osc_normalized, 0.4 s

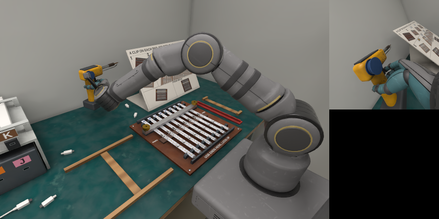R 704 199 152, 90 35 -26, 36 -93 0, 34, tips 17 19 106, 20 72 107, 2 60 105. Base. Camera 22 441 450, 61 -59 -52, -69 -73 2

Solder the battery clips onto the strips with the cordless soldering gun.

[-0.136, 0.102, 0.057, 0.102, -0.030, -0.086, 0.52, 0.000, 0.000, 0.000, 0.000, 0.000, 0.000, 0.000, 0.000, 0.000, 0.000, 0.000, 0.000]
